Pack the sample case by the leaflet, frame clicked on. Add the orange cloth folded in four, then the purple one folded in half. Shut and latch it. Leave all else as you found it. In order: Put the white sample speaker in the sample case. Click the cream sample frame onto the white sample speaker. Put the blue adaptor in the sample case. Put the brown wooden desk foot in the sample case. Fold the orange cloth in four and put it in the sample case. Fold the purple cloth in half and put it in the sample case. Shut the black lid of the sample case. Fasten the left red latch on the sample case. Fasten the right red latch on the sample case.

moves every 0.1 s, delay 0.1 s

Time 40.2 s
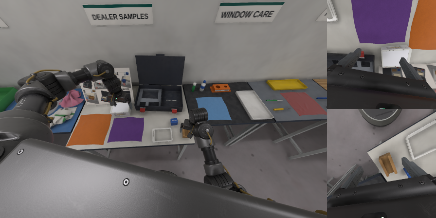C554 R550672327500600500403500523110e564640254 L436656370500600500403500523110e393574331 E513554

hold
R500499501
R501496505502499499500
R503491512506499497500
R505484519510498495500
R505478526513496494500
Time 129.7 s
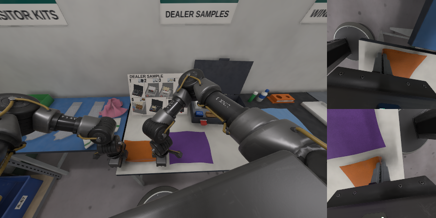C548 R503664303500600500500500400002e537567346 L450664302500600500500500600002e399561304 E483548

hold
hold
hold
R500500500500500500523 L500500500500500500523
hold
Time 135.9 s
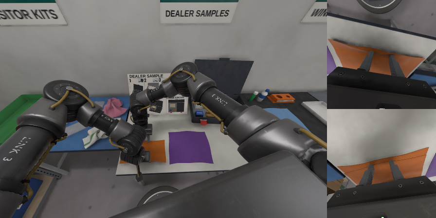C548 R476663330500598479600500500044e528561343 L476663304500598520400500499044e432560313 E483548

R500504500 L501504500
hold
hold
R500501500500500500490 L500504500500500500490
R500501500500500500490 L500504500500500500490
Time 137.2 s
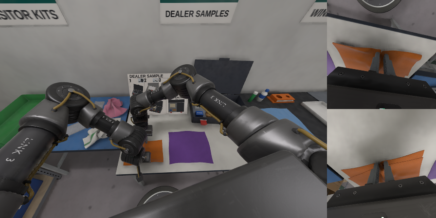C548 R476664330500598479600500500009e527561344 L476664305500598521400500500010e433560314 E483548

L500504500499500500495
R500501500500500500500
hold
hold
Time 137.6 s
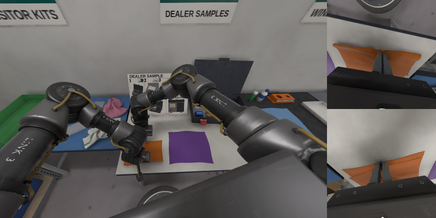C548 R476664330499598479600501500007e528561344 L476664305499598521400499500003e432560314 E483548

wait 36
R500499501 L500502500
R500489501 L500492500
R500478501 L500479500
R501470500500500500495e503474503 L501470499
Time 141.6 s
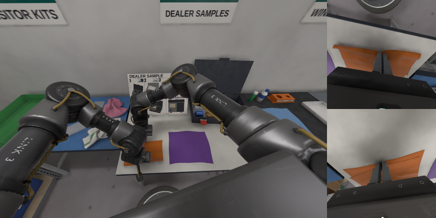C548 R476661330499598479600501500006e529558344 L476661304500598521400500500002e433556314 E483548

R501466499e504472503 L500467499
R500465499 L501466500
R500467499 L500467500
R500466501 L500465500
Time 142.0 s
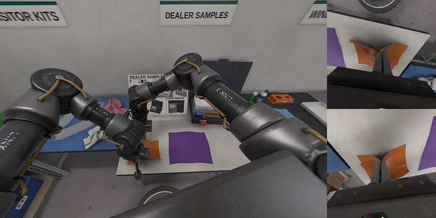C548 R476648330499598479600501500003e531548345 L476649304500598521400500500002e433544314 E483548

R500466500 L500466500
R500464500 L500464500e497463494
R500462499 L500462499e496461492
R500461500 L500461499e494461490
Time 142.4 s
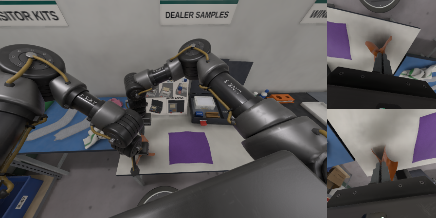C548 R476633330499598479600501500003e533537345 L476634304500598521400500500002e432528311 E483548

R500461500 L500462500500500500500e494463488
R500465500 L500466500
R500473499 L500474500
R500485499 L500485500
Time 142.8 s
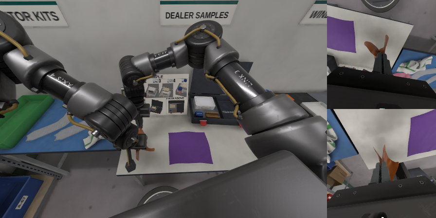C548 R476618330499598479600501500003e535527344 L476618304500598521400500500002e429515306 E483548

L500495500
hold
hold
hold
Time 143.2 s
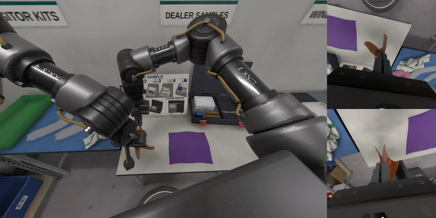C548 R476615330499598479600501500003e536527343 L476616304500598521400500500002e429514305 E483548

hold
hold
hold
hold
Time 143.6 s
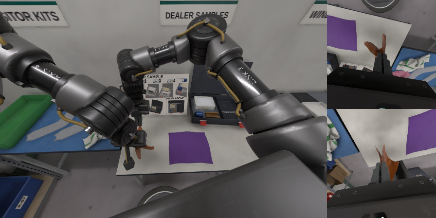C548 R476615330499598479600501500003e536527344 L476616304500598521400500500002e429514306 E483548

hold
hold
hold
hold
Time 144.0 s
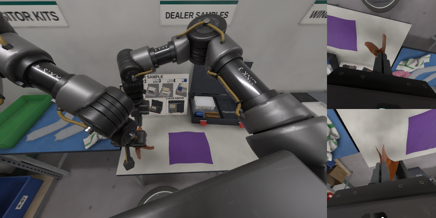C548 R476615330499598479600501500003e536527343 L476616304500598521400500500002e429514306 E483548

hold
B500500499
B500500494
B500500487
B500500480
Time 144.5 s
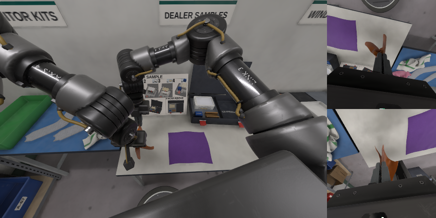C548 R476615330500598479600500500003e536527344 L476616304500598521400500500002e429514306 E483548

R502500501 B500500473
B500500466
B500500460
L501500500 B500500454
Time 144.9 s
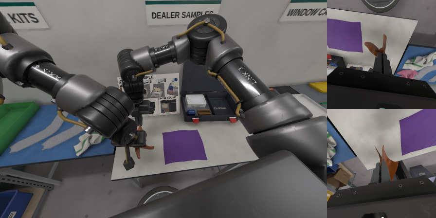C548 R476615330500598479600501500003e536527343 L476616304500598521400500500002e429514306 E483548

B500500448
R501499500 B500500443
L501499500 B500500438
B500500433
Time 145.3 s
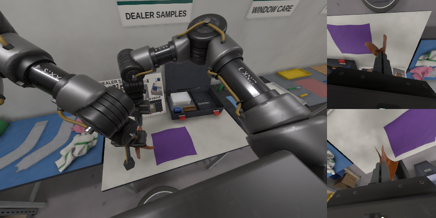C548 R477615330500598479600501500003e536527343 L476616304500598521400500500002e429514306 E483548

R501500500500501500500 B500500429
L501500500 B500500425
B500500422
B500500418
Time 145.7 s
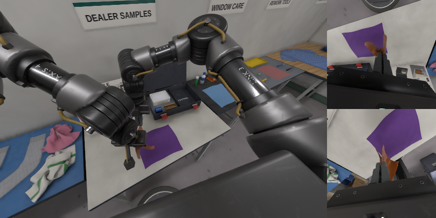C548 R477615330499598479600500500003e536527344 L477616304500598521400500500002e429514306 E483548

B500500417
B500500417
B500500414
B500500414
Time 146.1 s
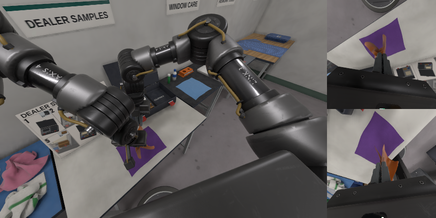C548 R477615330499598479600501500003e536527344 L477616304500598521400500500002e429514305 E483548

B500500415
B500500416
B500500417
B500500419
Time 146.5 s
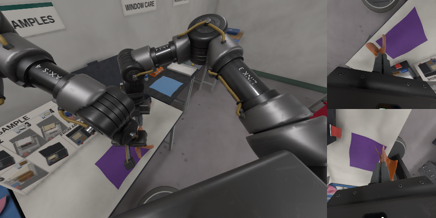C548 R477615330499598479600501500003e536527343 L476616304500598521400500500002e429514305 E483548

B500500423
B500500425
B500500430
B500500434
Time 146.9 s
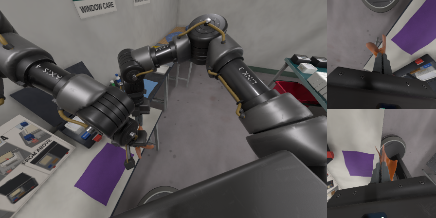C548 R477615330499598479600501500003e536527343 L476616304500598521400500500002e429514305 E483548

L499500499 B500500437
B500500443
B500500450
R499500499 B500500455
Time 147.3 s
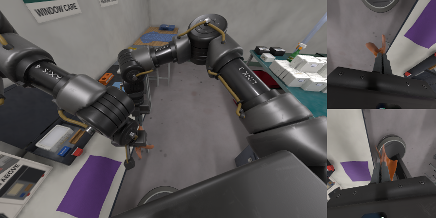C548 R477615330499598479600501500003e536527344 L476616304500598521400500500002e429514306 E483548

B500500461
B500500468
B500500475
B500500482
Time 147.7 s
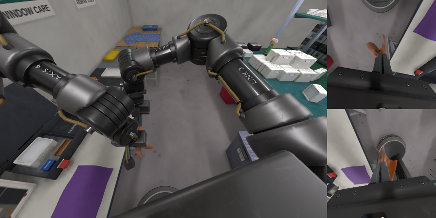C548 R476615330499598479600501500003e536527344 L476616304500598521400500500002e429514306 E483548

L499500499 B500500489
R498500499 B500500495
B506500499
B516500500
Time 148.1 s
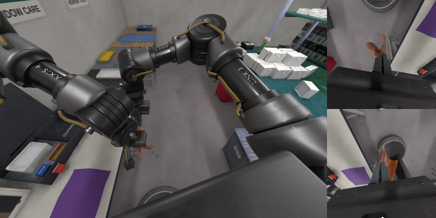C548 R476615330499598479600501500003e535527344 L476616304500598521400500500002e429514306 E483548

R500500502 L499500502 B528500500
B539500499
B549500499
B556500499
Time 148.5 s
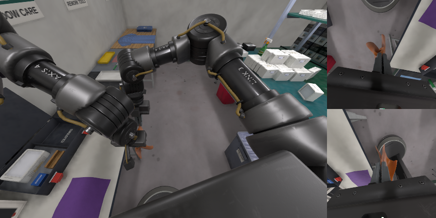C548 R476615330499598479600501500003e536527344 L476616304500598521400500500002e428514306 E483548

B561500498
B565500498
B567500498
B566500497
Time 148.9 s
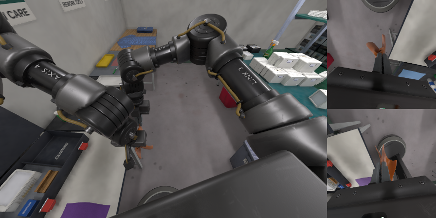C548 R476615330499598479600501500003e536527344 L476616304500598521400500500002e429514306 E483548

B564499497
B559499498
B551500500
B542500501
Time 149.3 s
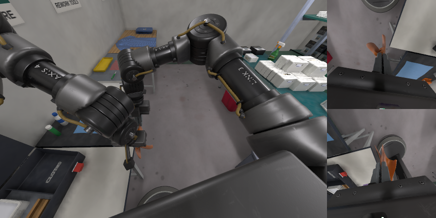C548 R476615330499598479600501500003e536527342 L476616304500598520400500500002e429514304 E483548

B532500499
B521500499
hold
B501500504
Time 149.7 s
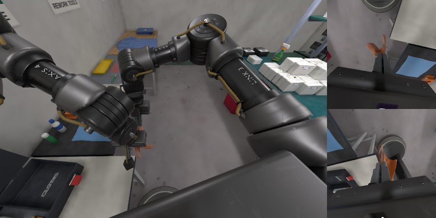C548 R476615330499598479600500500003e536527342 L476616304500598520400500500002e429514304 E483548

B499500512
B500500523
R498501501500499500500 B500500533
R497501502 L497501502 B500500542
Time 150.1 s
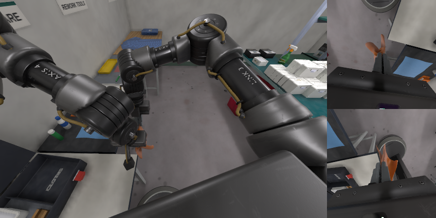C548 R476615330499598479600501500003e535527344 L476616304500598521400500500002e428514306 E483548

R498500500 B500500551
B500500559
B500500564
R499500499 B500500570
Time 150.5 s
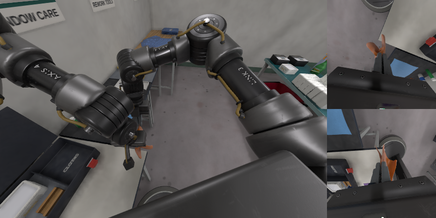C548 R476615330499598479600501500003e535527344 L476616304500598521400500500002e428514306 E483548

L499500500 B500500575
L499500499500499500500 B500500578
B500500581
B500500582
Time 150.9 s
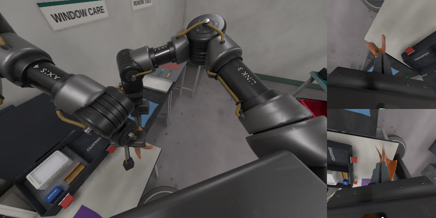C548 R476615330499598479600501500003e535527343 L476616304500598521400500499002e428514305 E483548

B500500581
B500500579
B500500576
B500500572
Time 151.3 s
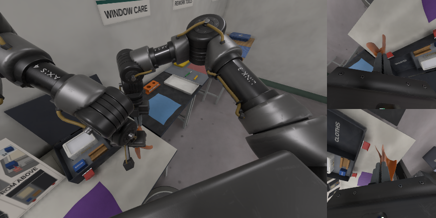C548 R476615330499598479600501500003e535527343 L476616304500598521400500499002e429514305 E483548

B500500567
L501500500 B500500561
B500500552
B500500545
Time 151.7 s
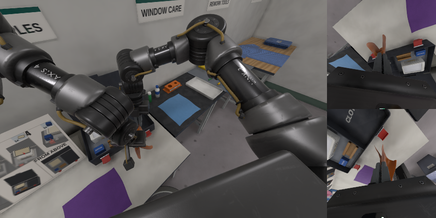C548 R476615330500598479600501500003e536527343 L476616304500598521400500499002e429514306 E483548

B500500536
R502500500 B500500527
B500500517
L502500500500501500500
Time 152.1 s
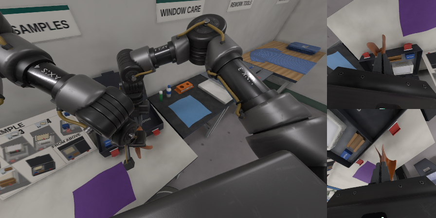C548 R476615330499598479600501500003e536527344 L476616304500598521400500499002e429514306 E483548

R501499501
hold
R501500500
hold
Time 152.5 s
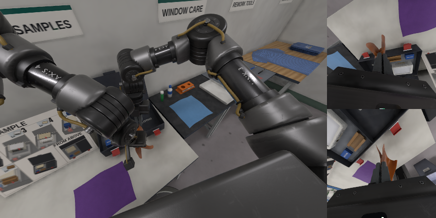C548 R476615330499598479600501500003e536527343 L476616304500598521400500500002e428514306 E483548

hold
hold
hold
hold
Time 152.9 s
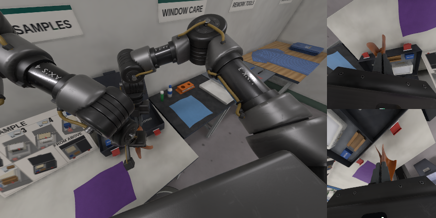C548 R476615330499598479600501500003e536527344 L476616304500598521400500500002e429514306 E483548

hold
R510508496 L510508496
R521518492 L521517492
R532526489500501500500 L531525490500501500500
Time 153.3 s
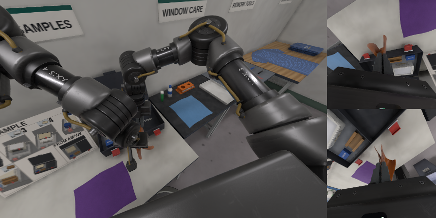C548 R481619329500598479600501500003e540529346 L481619303500598521400500500002e436517308 E483548

R538529488 L536529489
R539531487500501500500 L537531487500501500500
R534532486 L534531486
R517530489500501499500 L518529489
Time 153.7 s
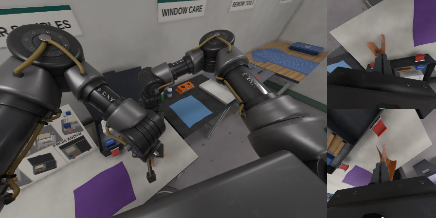C548 R496632323499598479600501499003e551539350 L495633297500598521400500502002e454529311 E483548

R500528493 L500527493
R485525497 L484524497e487530507
R476522500500500500500 L476522499500501500500e475531508
R474521500 L473522500
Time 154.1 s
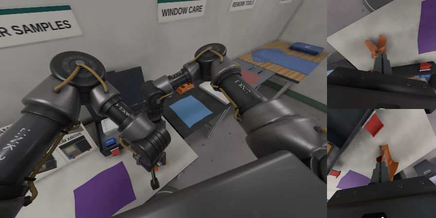C548 R492643321500598479600500498003e545548350 L491643295500598521400500502002e452542313 E483548

R475522500 L475522500
R477524500e474516493 L477524500
R478524500 L478525500
R477525500 L477525500
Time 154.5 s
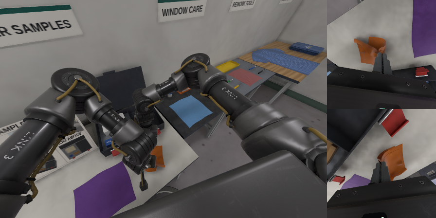C548 R481653321500598479600500498003e534555346 L481653296500598521400499502002e442552314 E483548

R477524500 L477523501
R480520500 L480520501
R483515500 L483516500
R487511500 L486511499
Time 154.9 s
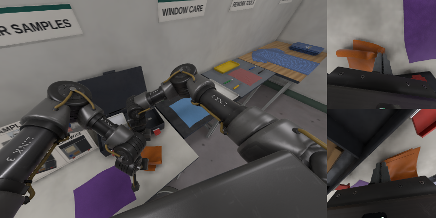C548 R473662321500598479600500498003e526562342 L473662296500598521400500502003e432561313 E483548

R489509500 L489508500
R493505501 L494505500
hold
hold
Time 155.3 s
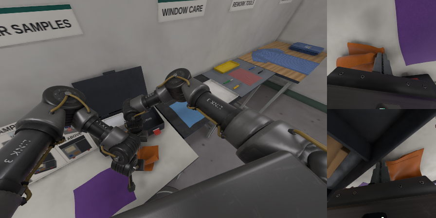C548 R470664322500598479600500498003e523564341 L469664296500598521400500502002e428563313 E483548

L500500500
hold
hold
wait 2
L500500500500500500518
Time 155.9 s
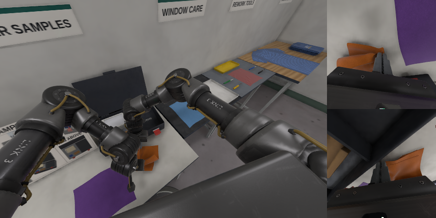C548 R470664322499598479600500498003e522564341 L469664296500598521400500502002e428563313 E483548

hold
hold
hold
L500499500
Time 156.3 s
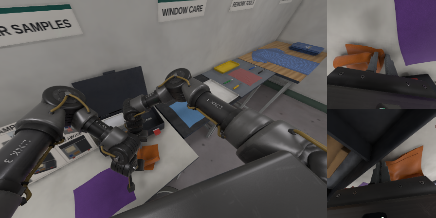C548 R470664322499598479600500498003e522564341 L469664296500598521400500502020e428563313 E483548

L499491498
L498480496
L498477494500496499500
L498481493500490498500
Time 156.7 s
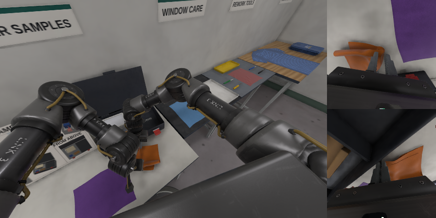C548 R470664322499598479600500498003e522564341 L468657294500598521400500500020e429557313 E483548

L498487494501481496500
L499491495501472493500e508488501
L499493495501464491500
L499493493501458490520
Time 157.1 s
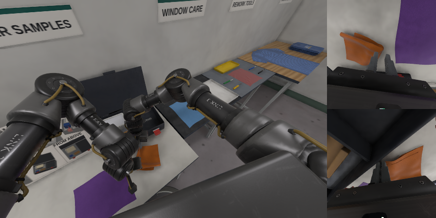C548 R470665322499598479600500498003e522564340 L468654292501597523408510462020e432552314 E483548

L499494492501455490500
L499494494501455490500
L499496496501455489500e515491501
L499497497501456489500e509497500
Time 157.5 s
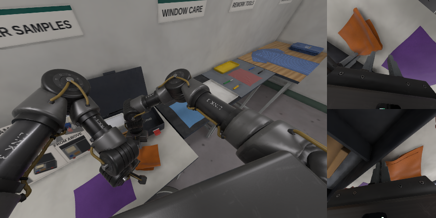C548 R470665322499598479600500498003e522564340 L467651289501597524453522414040e438549314 E483548

L499498498501456488500e502506501
L500499499502455488500
L499501502502455488500
R501500500 L500503504501455488500
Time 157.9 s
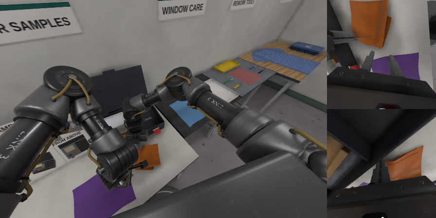C548 R470662322499598479600500498003e523562341 L467649289501596527520526406040e441548314 E483548

L500505504500456488500
L499505504500456488500e494505500
L499506505500456487500e487513500
Re499498499 L500507506500456487500e485512499
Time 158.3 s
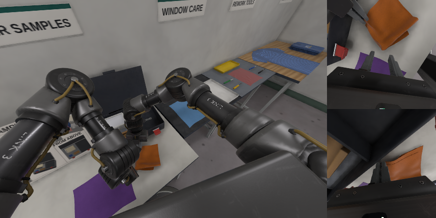C548 R470664322499598479600500498003e523563341 L467652291501596528577517439040e438551314 E483548

L499507506500460489500e490508499
L499505506500465490500e492503499
L500506504500472492500e494505499
L500503504500479494500e496501500
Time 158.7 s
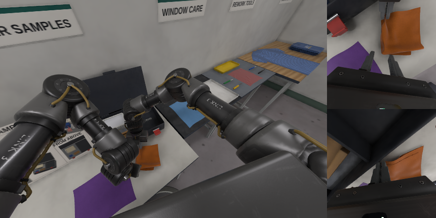C548 R470664322499598479600500498003e522563341 L467655293501596527599503487040e434554314 E483548

L500502502500488497500e498501501
hold
hold
hold
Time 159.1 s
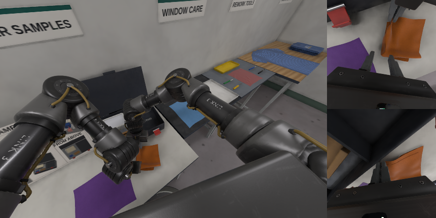C548 R470665322499598479600500498003e522564341 L467656294500596527600501497040e434555314 E483548

hold
L505508503
L510516505500499500500
L508518503
L504515501e494522497
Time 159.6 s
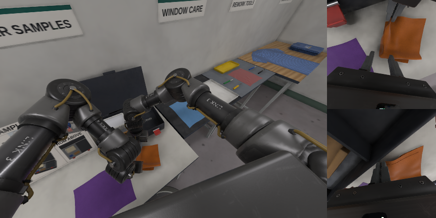C548 R470664322499598479600500498003e522563341 L469660295500596527600501498040e435560314 E483548

L501514500e488524496
L499513500e489520496
L499508500e494512497
hold
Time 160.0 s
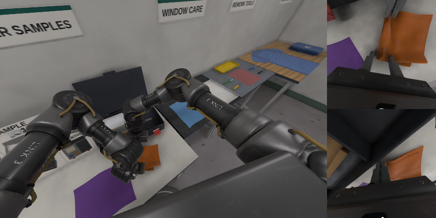C548 R470665322500598479600500498003e522564341 L470666295500596527600500498041e431568313 E483548

L500503500500500500460
hold
hold
hold
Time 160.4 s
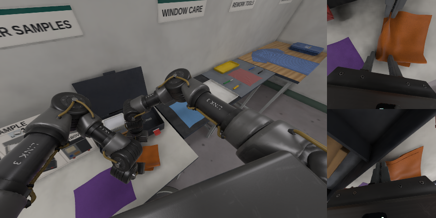C548 R470665322499598479600500498003e522564341 L470666295501596528600499498022e430568312 E483548

hold
L498504500
hold
hold
